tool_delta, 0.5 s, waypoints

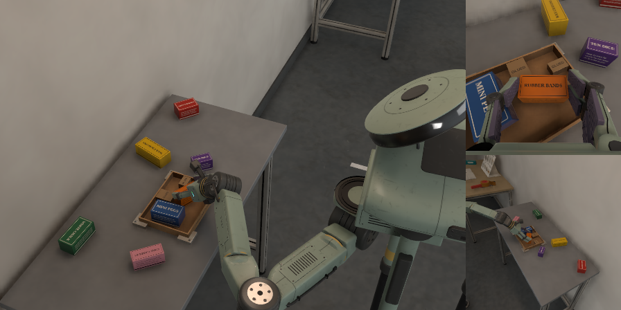R -138 1344 1294, -47 65 59, 78 0 63, 75. Camera 1404, 0 68 73, 100 0 0

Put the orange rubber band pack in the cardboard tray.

R519500483500500500493
